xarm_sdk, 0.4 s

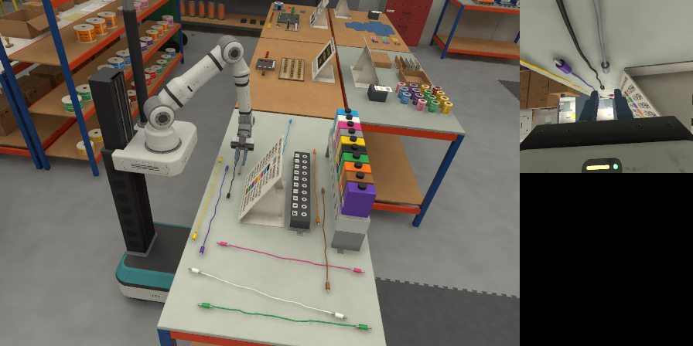R 408 51 63, 0 -82 -57, 100 0 0, 26. Base. Camera 599 -1275 1066, -5 78 -62, 99 12 7
arm.set_servo_cartesian([408.5, 50.9, 62.8, 179.6, 54.9, 89.8])
arm.set_gripper_position(203)
base.move(0.0, 0.0, 0.0)

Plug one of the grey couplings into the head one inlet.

arm.set_servo_cartesian([408.4, 52.5, 60.5, 179.8, 55.0, 90.4])
base.move(0.1, 0.0, 0.0)
